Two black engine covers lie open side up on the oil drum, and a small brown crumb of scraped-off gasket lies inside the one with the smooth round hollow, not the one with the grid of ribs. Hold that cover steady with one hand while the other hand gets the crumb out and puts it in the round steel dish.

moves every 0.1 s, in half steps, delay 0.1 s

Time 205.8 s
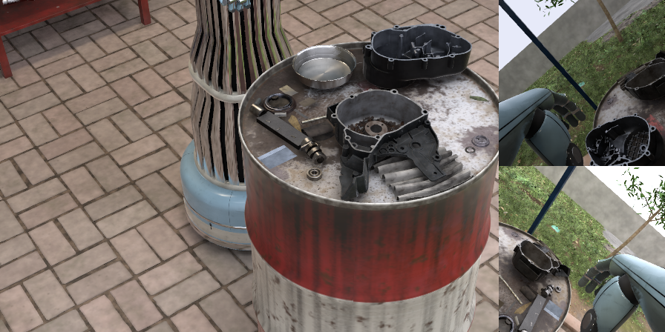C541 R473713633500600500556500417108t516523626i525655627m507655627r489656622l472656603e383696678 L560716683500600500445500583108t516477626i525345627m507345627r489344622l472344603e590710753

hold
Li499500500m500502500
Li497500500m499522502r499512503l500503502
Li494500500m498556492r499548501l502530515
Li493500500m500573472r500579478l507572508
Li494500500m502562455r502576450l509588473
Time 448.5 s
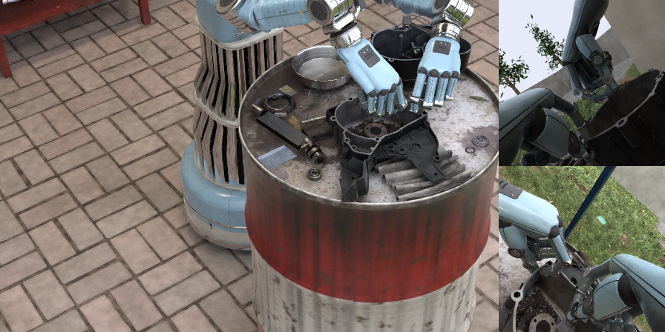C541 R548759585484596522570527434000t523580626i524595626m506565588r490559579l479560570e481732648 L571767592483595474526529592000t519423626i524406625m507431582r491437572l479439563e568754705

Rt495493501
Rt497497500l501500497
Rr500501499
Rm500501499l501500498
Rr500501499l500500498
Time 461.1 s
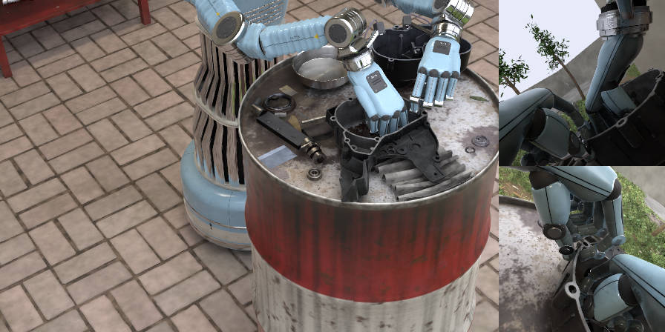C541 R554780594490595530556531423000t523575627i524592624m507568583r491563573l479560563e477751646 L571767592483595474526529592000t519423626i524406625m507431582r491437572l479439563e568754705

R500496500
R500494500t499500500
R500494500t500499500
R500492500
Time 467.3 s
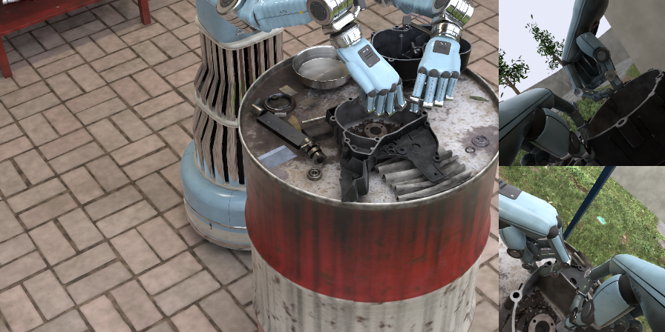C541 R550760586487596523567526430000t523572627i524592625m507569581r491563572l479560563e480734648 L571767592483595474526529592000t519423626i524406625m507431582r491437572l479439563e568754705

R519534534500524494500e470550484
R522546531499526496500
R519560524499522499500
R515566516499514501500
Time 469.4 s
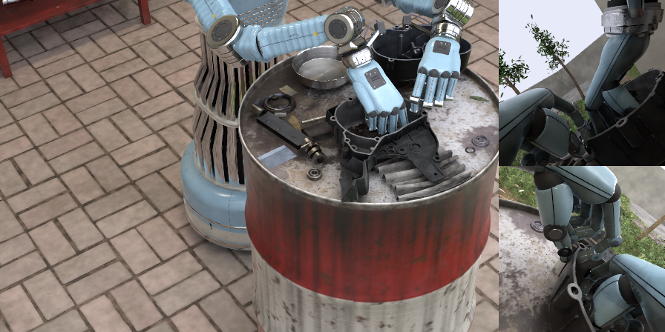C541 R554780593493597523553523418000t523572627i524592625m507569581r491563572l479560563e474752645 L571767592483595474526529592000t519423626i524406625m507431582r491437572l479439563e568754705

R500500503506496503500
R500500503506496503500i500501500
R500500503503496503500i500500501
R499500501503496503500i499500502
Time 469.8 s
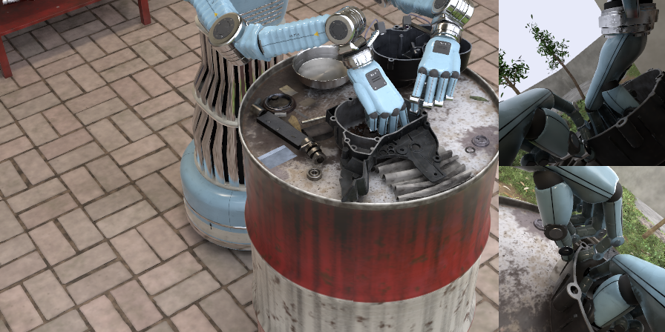C541 R554780594490596526554527420000t523572627i524592624m507569581r491563572l479560563e475751646 L572767592483595474526529592000t519423626i524406625m507431582r491437572l479439563e568754705

R499500501504494502500
R501500501504494502500i500499500
R499500501504496502500
R499500501504496502500i500500499
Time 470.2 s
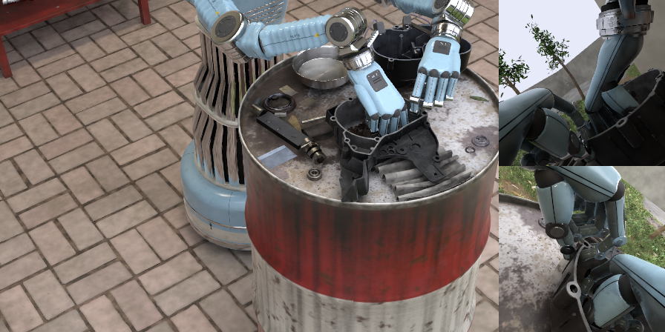C541 R554780594488595528557530424000t523572627i524592625m507569581r491563572l479560563e477750646 L571767592483595474526529592000t519423626i524406625m507431582r491437572l479439563e568754705

Ri500500499
hold
Ri500500499
hold
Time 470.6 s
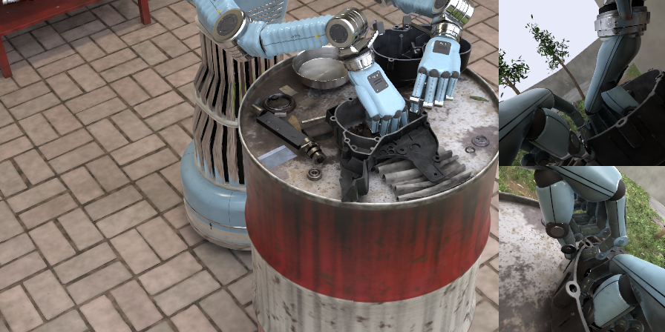C541 R554780594487595529558532425000t523572627i524592624m507569581r491563572l479560563e477749646 L571767592483595474526529592000t519423626i524406625m507431582r491437572l479439563e568754705

hold
Ri500500501
R500500503
hold
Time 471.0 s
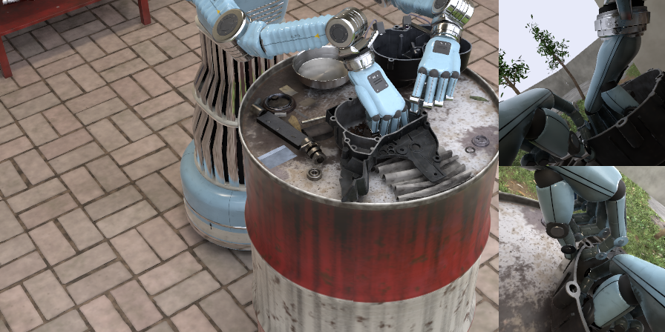C541 R554780594487595529558531425000t523572627i524592625m507569581r491563572l479560563e477749646 L571767592483595474526529592000t519423626i524406625m507431582r491437572l479439563e568754705

R500500500
hold
hold
Ri500501500
hold
hold
Ri501502500
R499498501
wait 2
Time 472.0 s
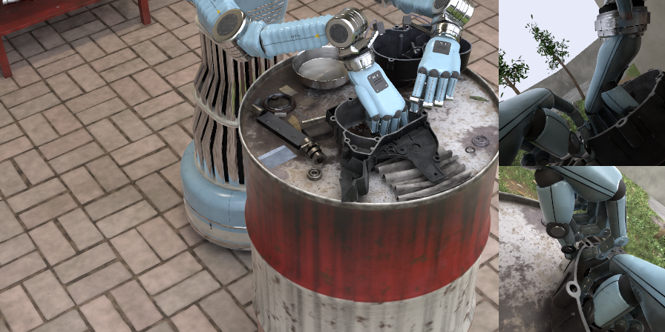C541 R554780594487595529558531425000t523572627i525593624m507569581r491563572l479560563e477749646 L571767592483595474526529592000t519423626i524406625m507431582r491437572l479439563e568754705

Ri500499500
Ri499498501
Ri498497501
Ri499498500
Rt500502500
Ri501500498
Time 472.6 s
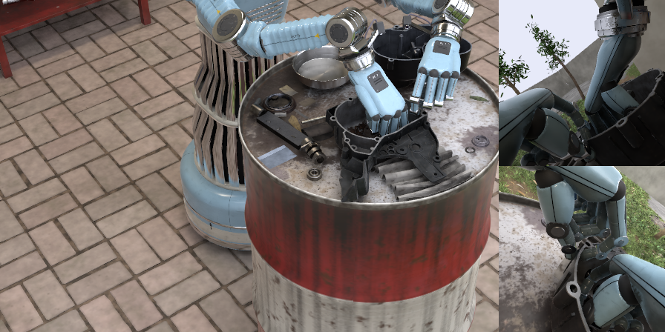C541 R554780594487595529558531425000t523572627i523591625m507569581r491563572l479560563e477749646 L572767592483595474526529592000t519423626i524406625m507431582r491437572l479439563e568754705

Ri501501498
hold
Ri500501500
Ri500500501
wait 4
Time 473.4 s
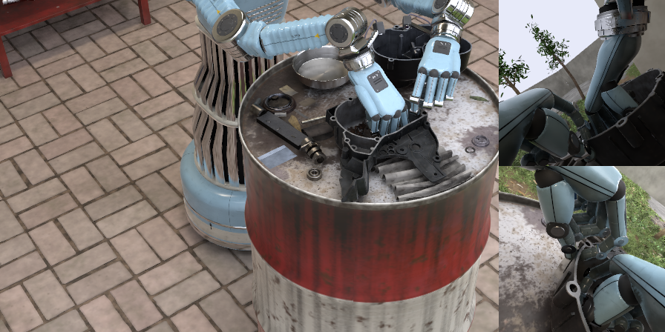C541 R554780594487595529558531425000t523574627i524592624m507569581r491563572l479560563e477749646 L571767592483595474526529592000t519423626i524406625m507431582r491437572l479439563e568754705

R500498500499500499500
R500498503494500497500
R498498504494500497500
R499500501496500496500
hold
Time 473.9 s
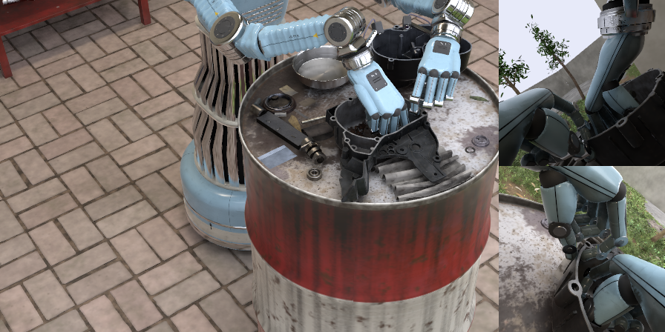C541 R554780594489596526558528424000t523574627i524592624m507569581r491563572l479560563e474751645 L571767592483595474526529592000t519423626i524406625m507431582r491437572l479439563e568754705

hold
R500500503
hold
hold
R500500500501500501500t500501500
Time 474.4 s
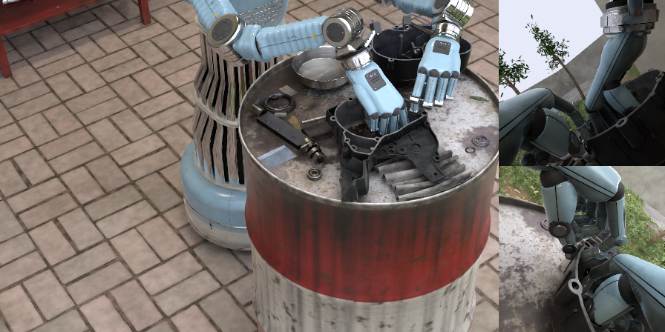C541 R554780594490596526559527424000t523574627i524592624m507569581r491563572l479560563e474752645 L571767592483595474526529592000t519423626i524406625m507431582r491437572l479439563e568754705

R500500500503500503500
R500500500503500506500t501502500
Rt501502500
R500500500501500501500
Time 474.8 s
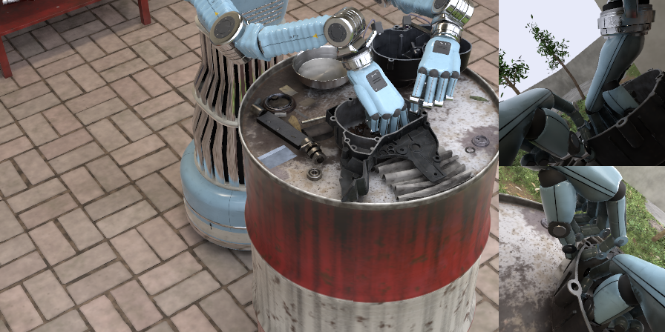C541 R554780594487595528558530424000t523575627i524592624m507569581r491563572l479560563e476750646 L572767592483595474526529592000t519423626i524406625m507431582r491437572l479439563e568754705

Rt500499500
Rt499498500
Rt498493501
Rt497493501
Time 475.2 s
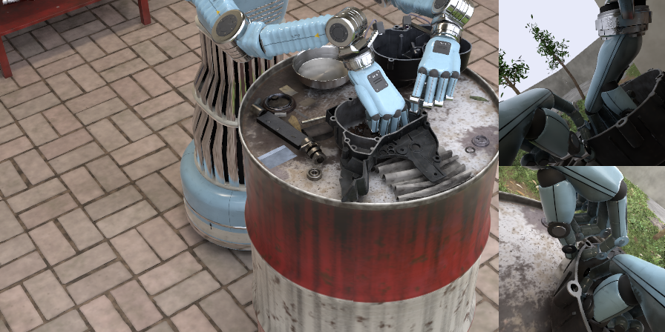C541 R554780594487595528558531424000t523574627i524592624m507569581r491563572l479560563e477750646 L571767592483595474526529592000t519423626i524406625m507431582r491437572l479439563e568754705

R499498501t498495500
R500496500t499502499
R500494500t501505499
R500492500501500499500t502504500
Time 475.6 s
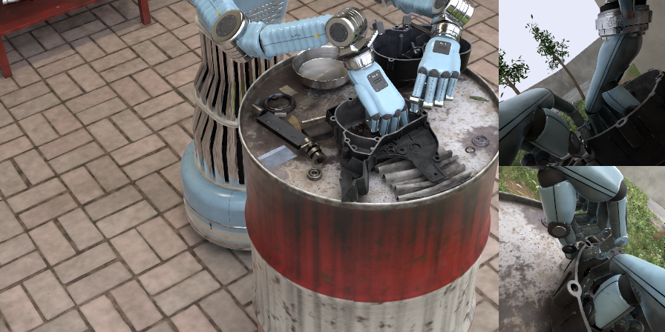C541 R554780594487595528558531424000t521570627i524592624m507569581r491563572l479560563e477749646 L571767592483595474526529592000t519423626i524406625m507431582r491437572l479439563e568754705

R500490500t503502500
R500486500500502497500t503503500
R500468497500504497500t501501500
R498448491500504497500t499501500
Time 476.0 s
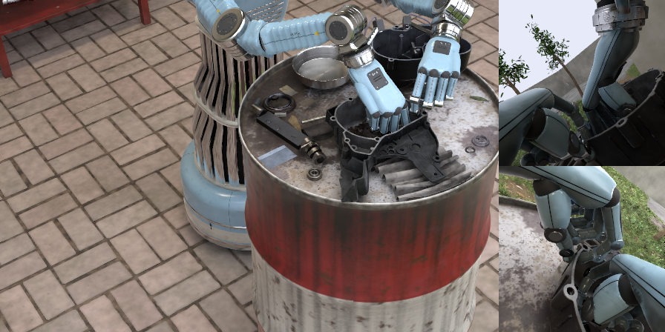C541 R554777594488595529558530424000t524574627i524592624m507569581r491563572l479560563e477747646 L571767592483595474526529592000t519423626i524406625m507431582r491437572l479439563e568754705

R493436490497498497500
R487438485496490498500
R480446478494484500500
R479458471496480501500t500499500
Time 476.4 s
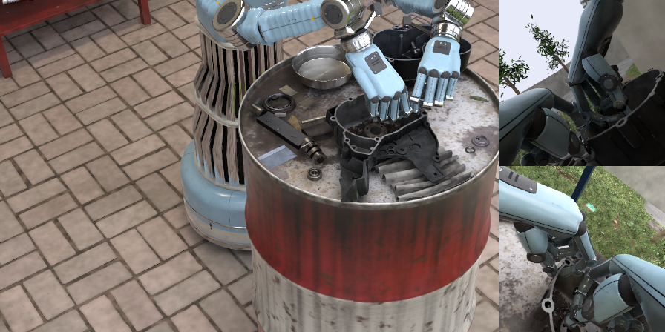C541 R552763590488596526562528427000t523575627i524592624m507569581r491563572l479560563e478739647 L572767592483595474526529592000t519423626i524406625m507431582r491437572l479439563e568754705

R482470471496482501500
R486480478496484501500
R491488487
hold
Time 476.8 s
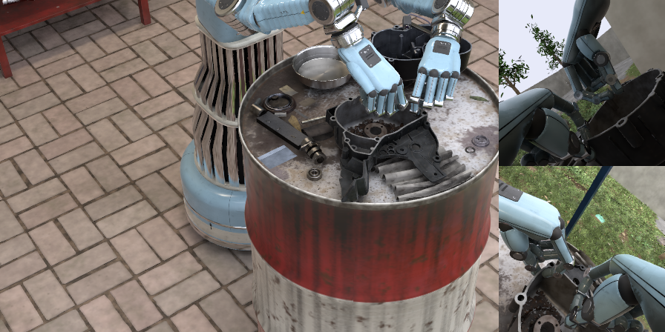C541 R548759585485596523570527434000t523574627i524592624m507569581r491563572l479560563e481732648 L571767592483595474526529592000t519423626i524406625m507431582r491437572l479439563e568754705

hold
R500500500499500501500
hold
hold
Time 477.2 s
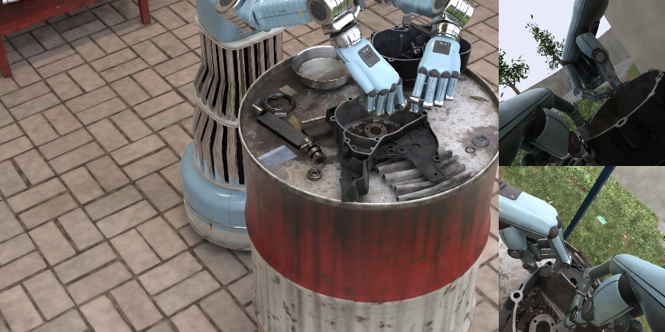C541 R548759584484596522570527434000t523574627i524592624m507569581r491563572l479560563e481732649 L571767592483595474526529592000t519423626i524406625m507431582r491437572l479439563e568754705

R493494507499490496500
R484490512496482490500
R475488514496476487500
R476488519498474489500
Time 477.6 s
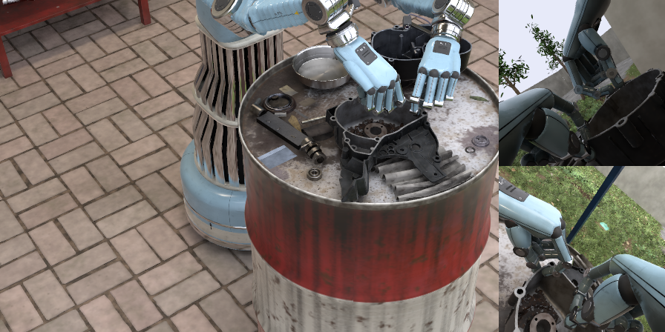C541 R546757586487597519577522440000t523574627i524592624m507569581r491563572l479560563e473737645 L571767592483595474526529592000t519423626i524406625m507431582r491437572l479439563e568754705

R476486519498474489500
R477488516498474489500
R481490515496478490500
R487492512499484493500
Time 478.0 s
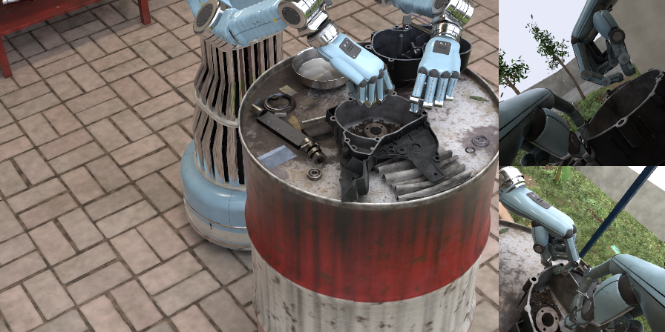C541 R542755589492599514588513455000t523574627i524592624m507569581r491563572l479560563e465742643 L571767592483595474526529592000t519423626i524406625m507431582r491437572l479439563e568754705

R493494507500492497500
hold
hold
hold
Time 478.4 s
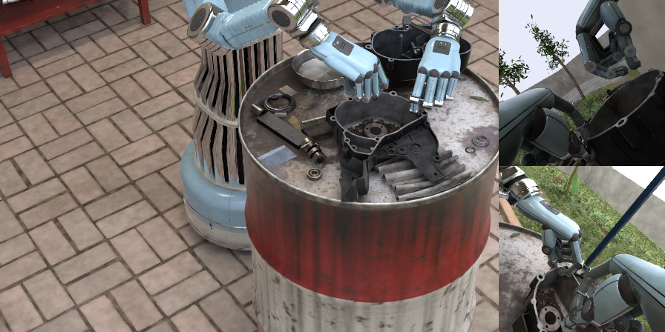C541 R540754590493599513591511460000t523574627i524592624m507569581r491563572l479560563e464742642 L572767592483595474526529592000t519423626i524406625m507431582r491437572l479439563e568754705

Rt499495501i501509504m500501505
Rt497480503i502526507m499509522
Rt495463502i503549506m498544544
Rt494459499i501550500m500570541
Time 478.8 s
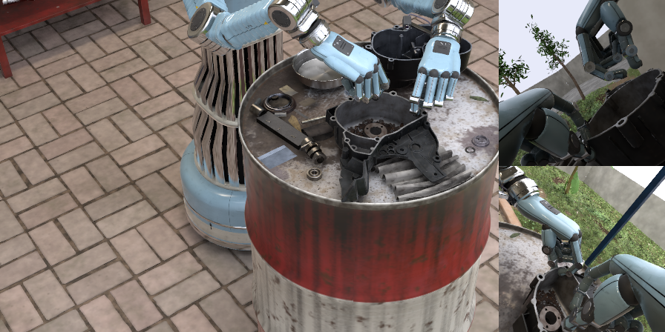C541 R540754590493599513591511460012t521563629i526609630m506573595r491563572l479560563e464742642 L571767592483595474526529592000t519423626i524406625m507431582r491437572l479439563e568754705

Rt496468496i499535496m501573522
Rt498482496i498518495
Rt499493498i499507498m501522497
Rt500496499
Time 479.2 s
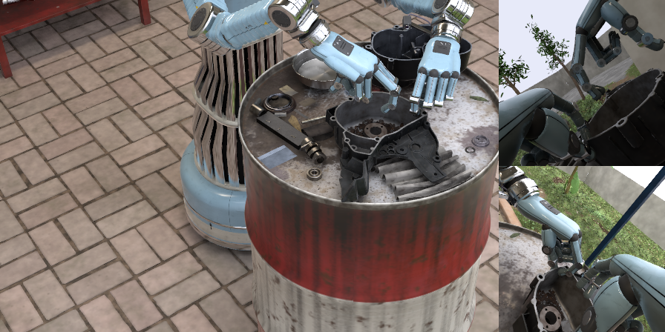C541 R541754590493599513591511460108t517525626i525653628m506650628r491563572l479560563e464742642 L571767592483595474526529592000t519423626i524406625m507431582r491437572l479439563e568754705

Rt500498500
hold
Rt500499500
hold
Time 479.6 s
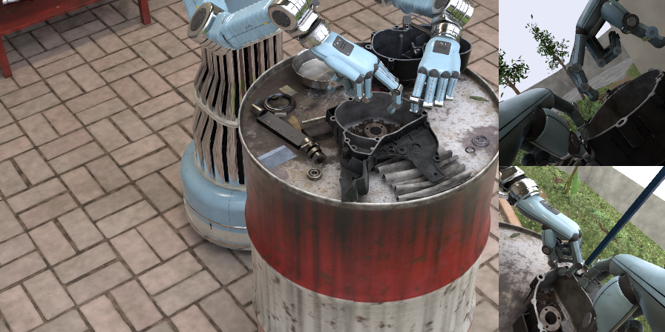C541 R541754590493599513591511460108t516522627i525655627m507655627r491563572l479560563e464742642 L571767592483595474526529592000t519423626i524406625m507431582r491437572l479439563e568754705

Rt509500500i499500500m500492501r499498494l501499495
Rt509498500m500487503
Rt509498499m501487502r499498494l501498496
Rt509499499m502487502r500498495l501498498
Rt509496498m500487501
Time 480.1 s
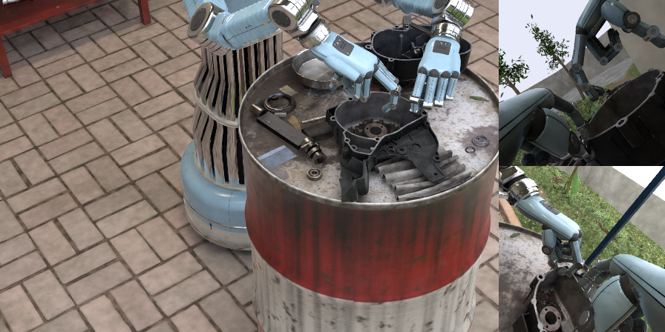C541 R541754590493599513591511460108t527522627i525655627m508641629r491559566l479559557e464742642 L571767592483595474526529592000t519423626i524406625m507431582r491437572l479439563e568754705

Rt509499499m498487501
Rt509500499m497487500l501500500
Rt509501498m498487499
Rt509500498m499488499
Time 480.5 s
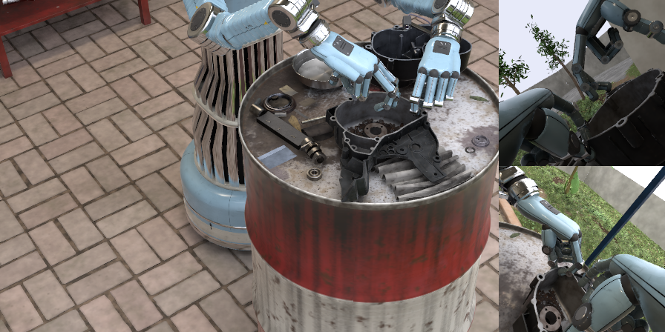C541 R540754590493599513591511460102t539521625i525655627m505624630r491559564l479558556e464742642 L571767592483595474526529592000t519423626i524406625m507431582r491437572l479439563e568754705

Rt509500498m500488498
Rt509499498m500488498
Rt509500497m500488497
Rt509500497m500488497
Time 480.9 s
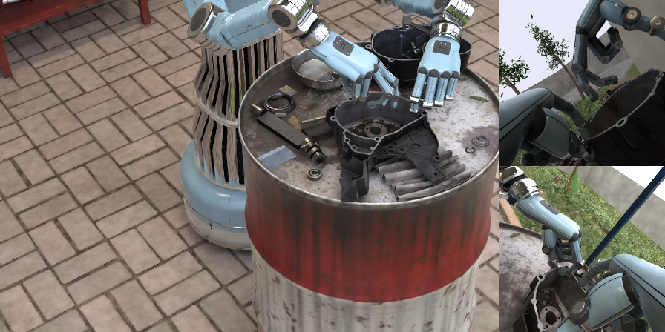C541 R540754590493599513591511460095t551520622i525655627m505609627r491559564l479558556e464742642 L571767592483595474526529592000t519423626i524406625m507431582r491437572l479439563e568754705

Rt508498496m502493500
Rt508493494m501489496
Rt507492494m500489496
Rt508494494m499489495
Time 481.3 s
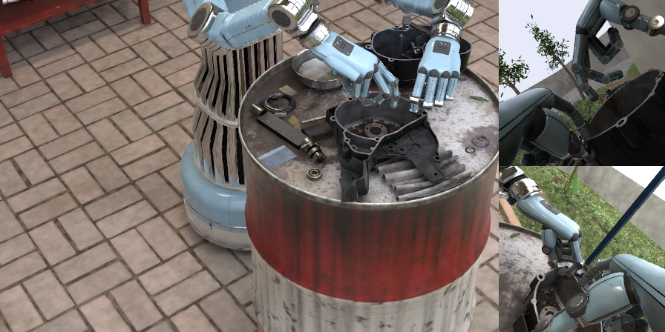C541 R541754590493599513591511460094t561515616i525655627m506595623r491559564l479558556e464742642 L571767592483595474526529592000t519423626i524406625m507431582r491437572l479439563e568754705

Rt508497495m499490495
Rt508500496m500490494
Rt508501496m500491494
Rt508502496m501491493
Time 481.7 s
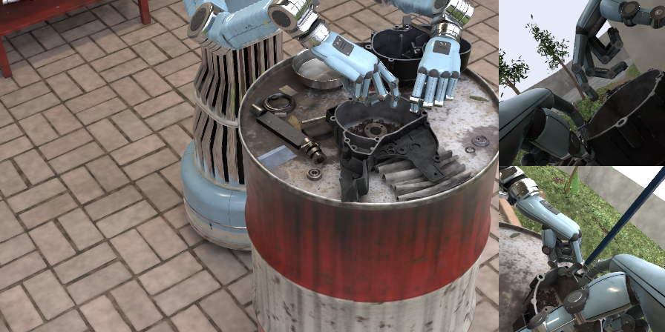C541 R541754590493599513591511460090t571513611i525655627m505583617r491559564l479558556e464742642 L571767592483595474526529592000t519423626i524406625m507431582r491437572l479439563e568754705

Rt508502496m500491493
Rt508502496m500492493
Rt508502496m500492493
Rt508502495m500493492
